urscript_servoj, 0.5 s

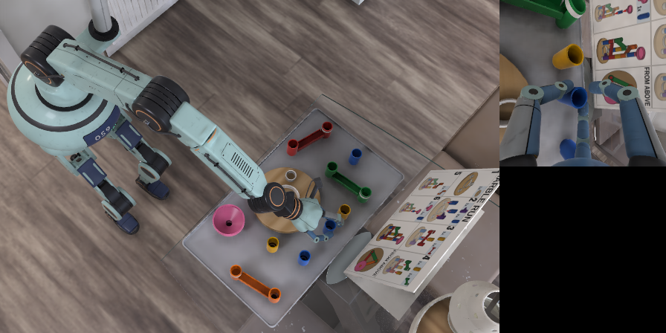R joints -5 60 61 76 20 -35, 778 158 835, 63 40 -66, 74 -55 38, 30, tips 0 -24 146, 16 9 144, -21 13 146. Torso joints 252. Camera 863 -337 2277, -24 31 -92, 79 61 1
servoj([-0.0878, 1.0466, 1.0659, 1.3306, 0.3513, -0.6097])
rq_move(202)
set_thumb([0.000, -0.024, 0.146])
set_index([0.016, 0.009, 0.144])
set_middle([-0.021, 0.013, 0.146])
set_torso([0.252])

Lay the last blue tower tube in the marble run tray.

servoj([-0.0875, 1.0626, 1.0583, 1.3650, 0.3469, -0.6452])
rq_move(185)
set_thumb([0.000, -0.031, 0.146])
set_index([0.021, 0.012, 0.144])
set_middle([-0.026, 0.016, 0.146])
